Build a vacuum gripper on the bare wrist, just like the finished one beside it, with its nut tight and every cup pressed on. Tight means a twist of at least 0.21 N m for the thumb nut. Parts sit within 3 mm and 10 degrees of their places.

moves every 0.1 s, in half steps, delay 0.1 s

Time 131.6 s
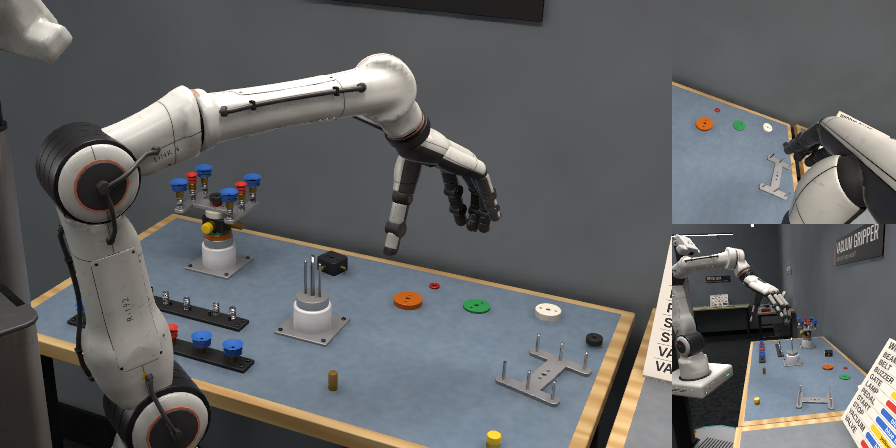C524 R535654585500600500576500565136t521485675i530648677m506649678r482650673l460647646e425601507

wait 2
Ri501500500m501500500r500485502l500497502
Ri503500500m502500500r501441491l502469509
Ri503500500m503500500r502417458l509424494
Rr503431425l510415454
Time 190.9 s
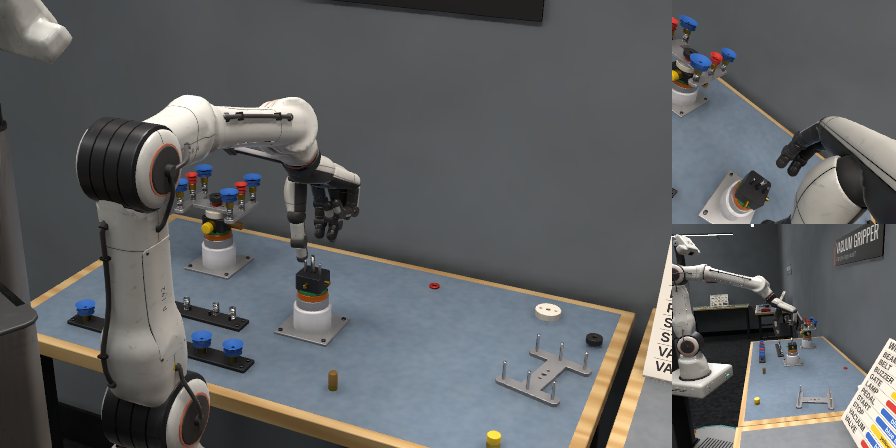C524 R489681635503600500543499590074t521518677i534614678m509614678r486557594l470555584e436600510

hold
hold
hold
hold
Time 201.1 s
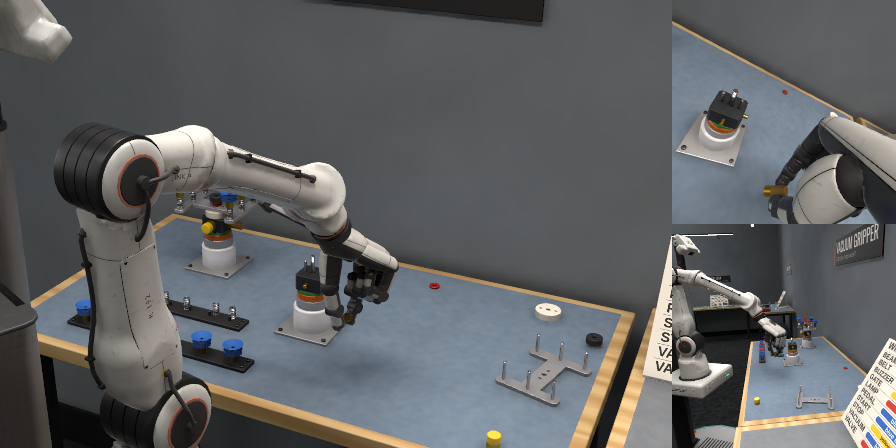C524 R504704609488599497567510573001t521551676i523582678m509565589r486561579l468559572e433600508

R518498529525494526500
R518500531526494528500
R518500531525494526500
R518502531525494526500
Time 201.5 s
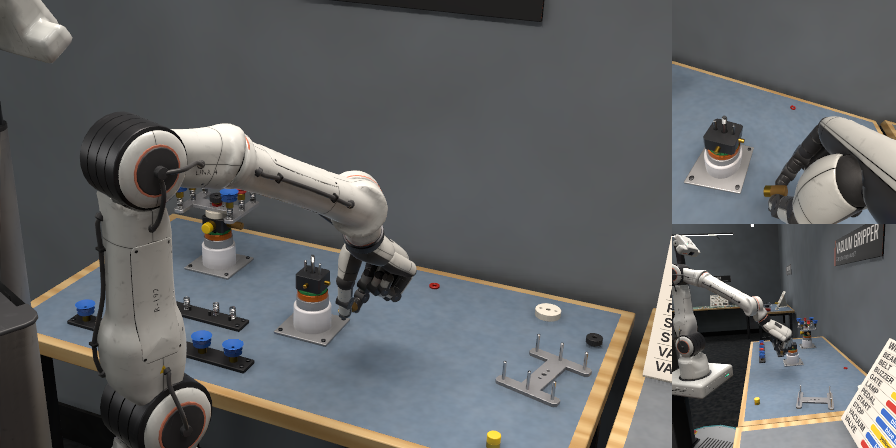C524 R507704617470594513562508578001t521551676i523582678m509565589r486561579l468559572e440600516

R516502532524494528500
R512504532524494528500
R512504532526494528500
R510506531526494528500
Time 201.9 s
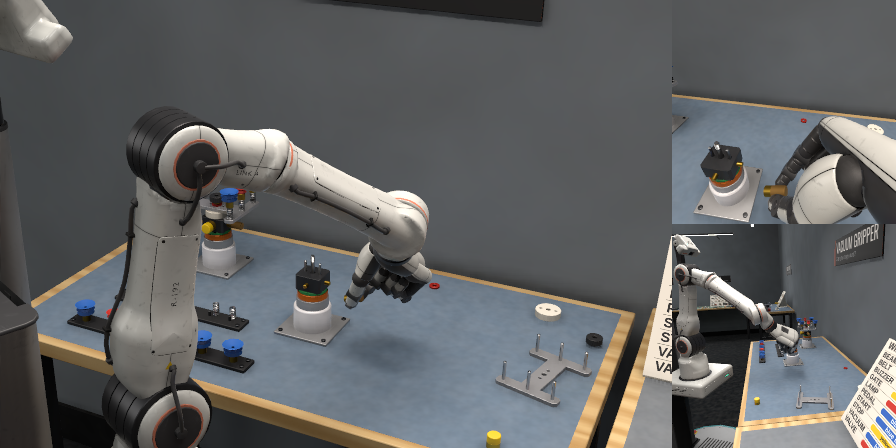C524 R510703625452583527556506583001t521551676i523582678m509565589r486561579l468559572e452601525

R508506529526494528500
R503508528523494526500
R494508523518496521500
R485506519511498514500
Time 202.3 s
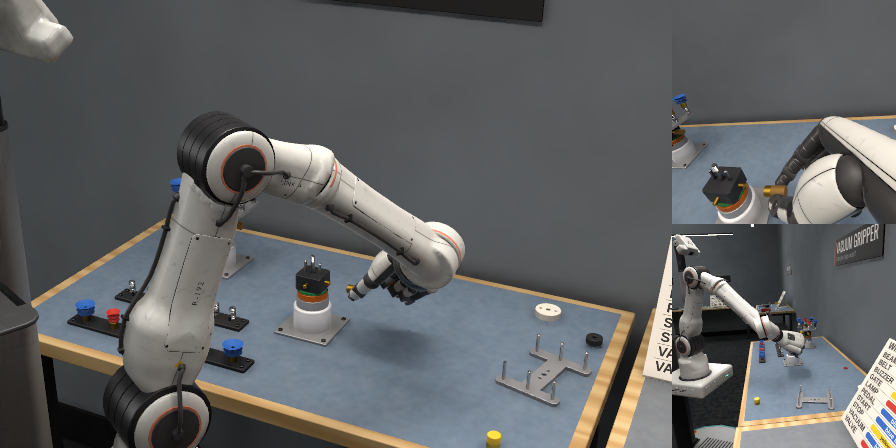C524 R511704631437569536551501586001t521551676i523582678m509565589r486561579l468559572e465605531

R478506514508500509500
R476506511505500507500
R479504506505500505500
R486502503505500503500
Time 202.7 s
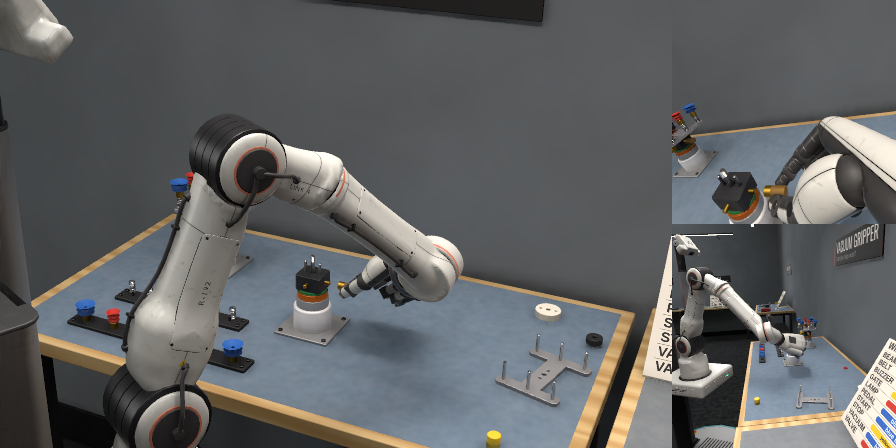C524 R507705634434564539551501586001t521551676i523582678m509565589r486561579l468559572e466606533

R492500500
R496500499500500502500
hold
hold
R498498498
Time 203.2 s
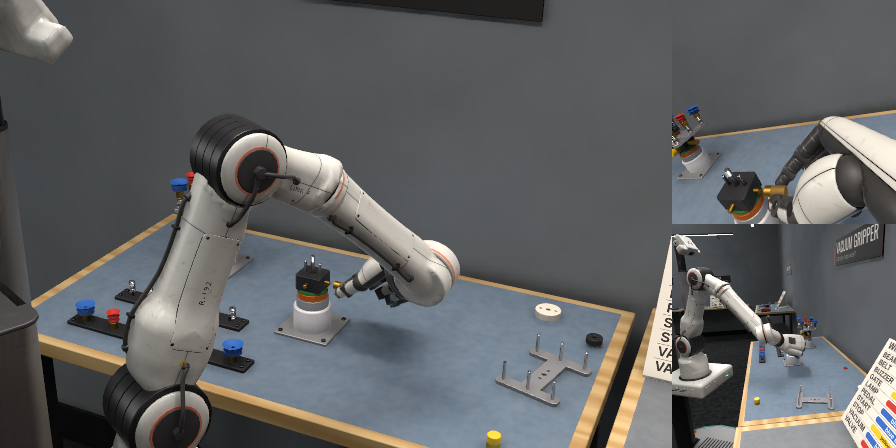C524 R505705635433562540551500586001t521551676i523582678m509565589r486561579l468559572e466606533

R496498499
R494498501500498500500
R494498501
R494498501500500502500
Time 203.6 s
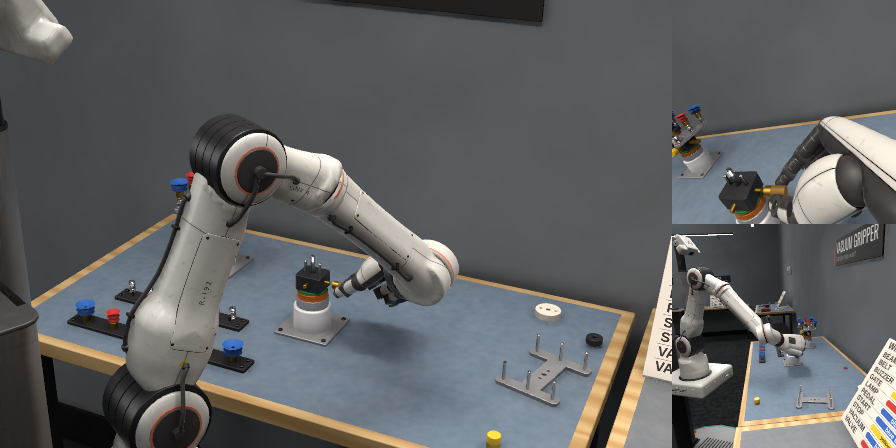C524 R504705635432562539550500587001t521551676i523582678m509565589r486561579l468559572e466606533

R494496501
hold
R496498501
hold
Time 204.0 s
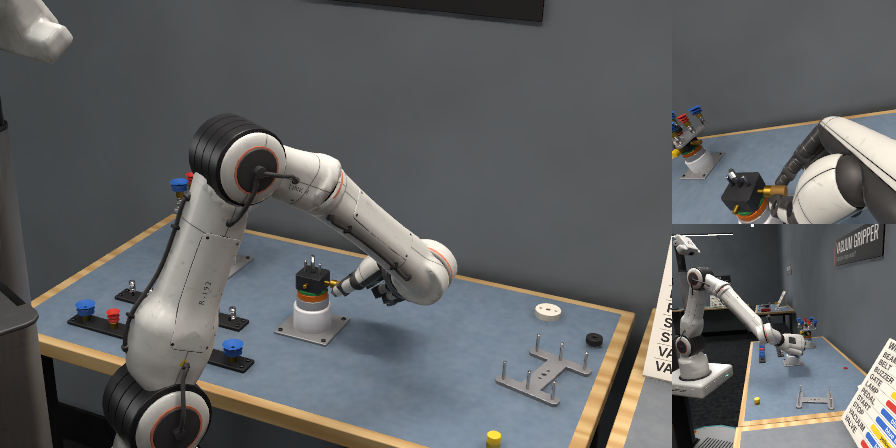C524 R504705636432562539550501586001t521551676i523582678m509565589r486561579l468559572e466606534

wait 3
R497498496
R495500497500502498500
R496500499
R496498501
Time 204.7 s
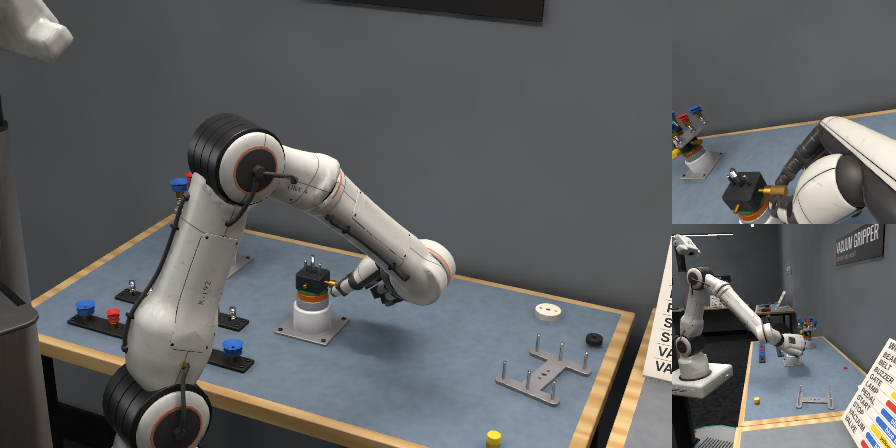C524 R503705636433562540551500586001t521551676i523582678m509565589r486561579l468559572e465606533

R496496501
R494498501
R494498499
R496498499
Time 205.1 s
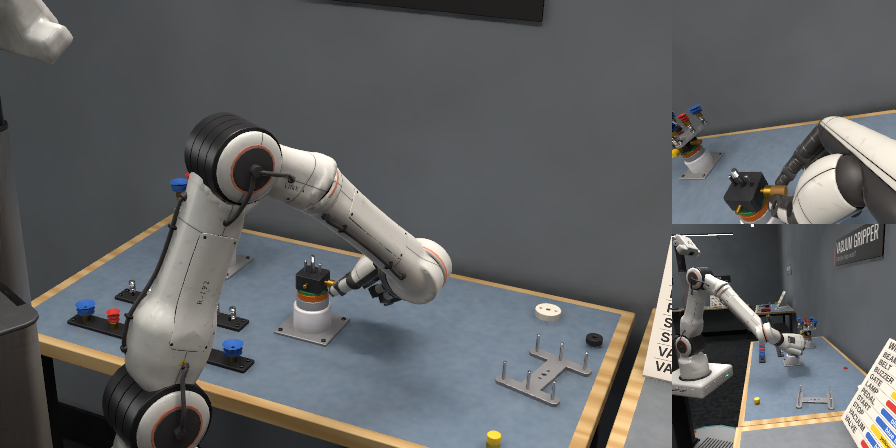C524 R502705636433562540551500586001t521551676i523582678m509565589r486561579l468559572e464606533

R498498498
R496498499i503483494
R496498499l501500500
R496498499t502516495
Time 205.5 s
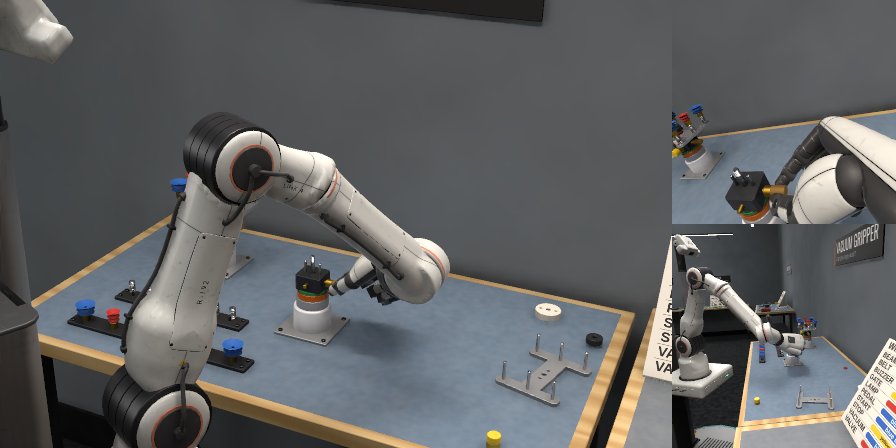C524 R501705636433562540551500586000t522554675i523579677m509564589r486562579l469559572e464606533

R496498499
R496498499
hold
hold
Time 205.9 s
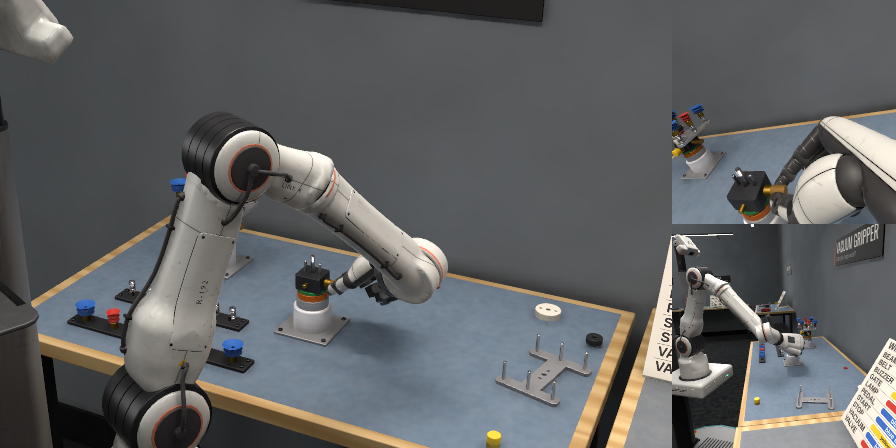C524 R501705637433562540551500586000t522554676i523579677m509564589r486562579l470559572e464606533

hold
R496498499t502522491i504477490
R496496501t503524491i505476490
R494498501i505475489
Rt503524491i504474489
hold
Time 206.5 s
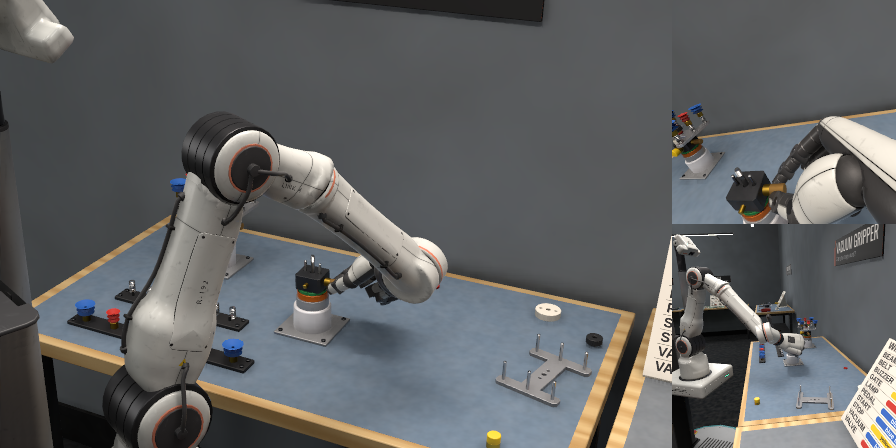C524 R501705637433563540552501586000t524555675i529579678m509564589r486562579l470559572e464605533

R490496500
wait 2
R494496501t501521492i498475489
R496496499t501518494i497478491
R498496498t501516494i497481492
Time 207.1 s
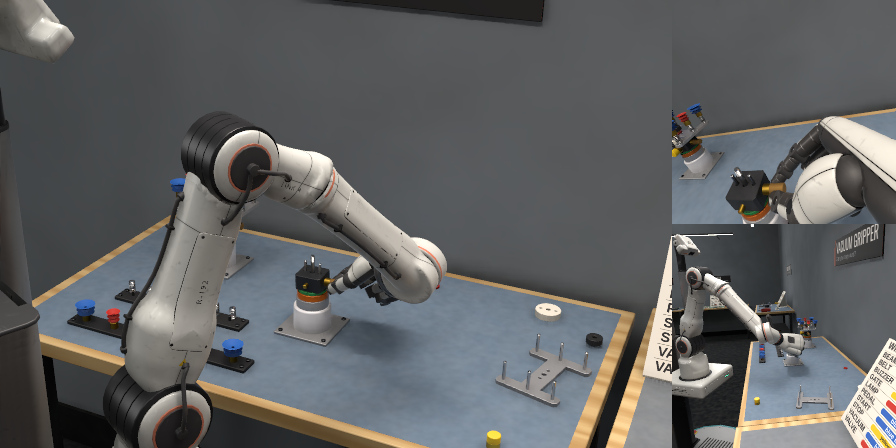C524 R501705637433563540552501586000t523555675i528579678m509564589r486562579l470559572e463605533

R499498496t502515495i499482493
Rt504514495i502484494
Ri502485495
Rt504513496i502486495
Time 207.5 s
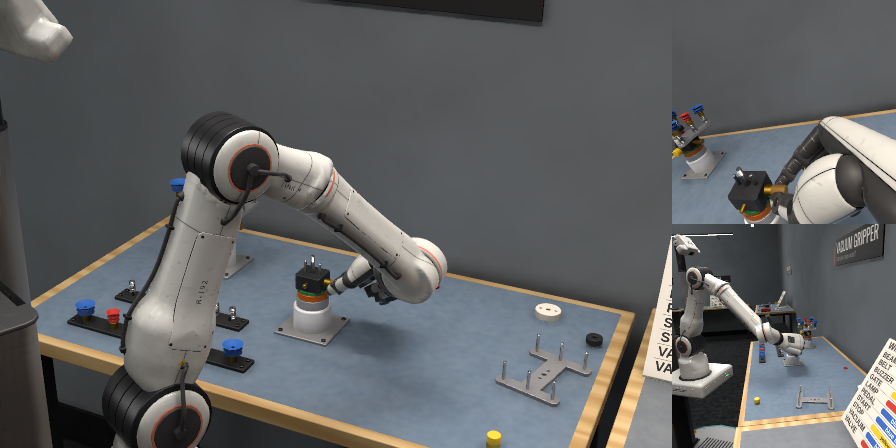C524 R501705637433562540551500586000t521554676i523579678m509564589r486562579l470559572e464606533

hold
R502498498t504512496
hold
R503498495i502487495
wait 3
R504496497t501506498i501493498
R502496498t499500500i500499500
Rt500499500i500501500
Rt501499500i500501500
Rt501498500i500502500
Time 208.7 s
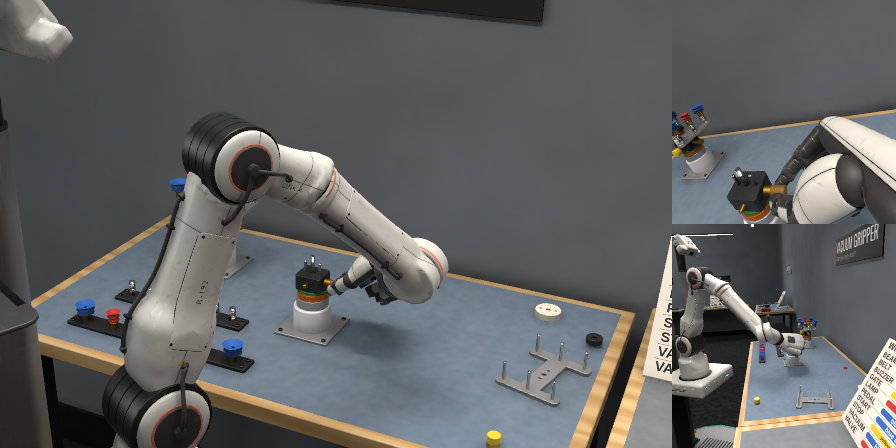C524 R501705637433562540551500586000t522552676i523581678m509564589r486562579l470559572e464606533

Rt500498500i499503500
Rt500491500i499510499m500497504r500498505l500498505
Rt500488500i499512500m500499505l500498504
Rt500490500m500498510r500497509l500497508
Rm500500507r500497509l500499507
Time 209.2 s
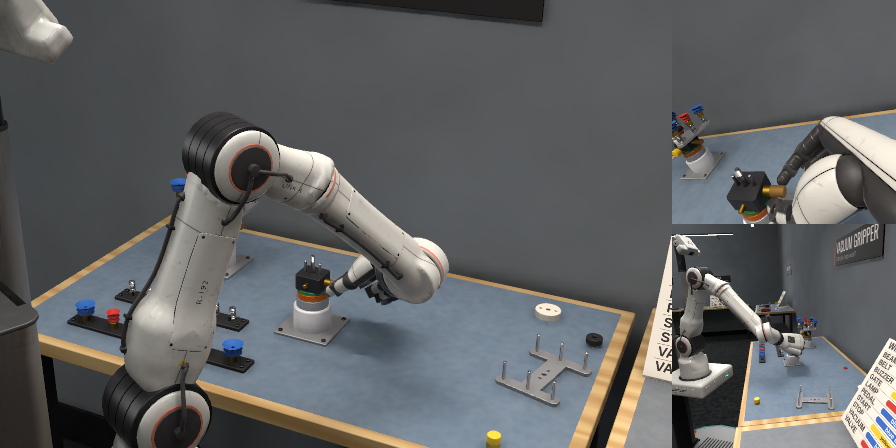C524 R501705636433562540551500586015t522541676i522592678m509563594r486560584l470557576e464606533

R498498498r500499507l500499507
Ri499501500m499500503r500499505
R498498498m499500503
Rt500499500m500500503
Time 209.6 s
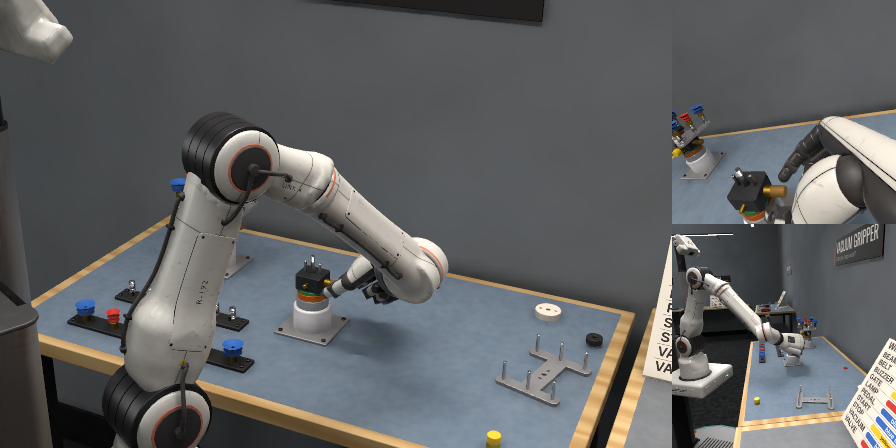C524 R501705637433562540551500586018t522539676i522595678m509562600r486557592l470556584e464606533

Rm500500503
Ri500499500m500500503
R504496497i500499500m500500503
R509492492i500499500
R516486489t500498501i500501500
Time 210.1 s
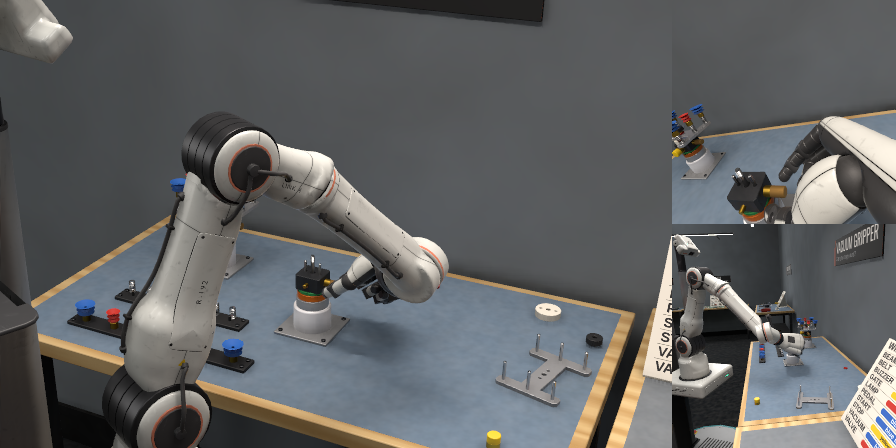C524 R502704636433562540551500586019t522538676i521596678m509561605r486557594l470556584e464606533

R524478485
R529476482t500497500i500503500
R531480482
R532486476495502497500
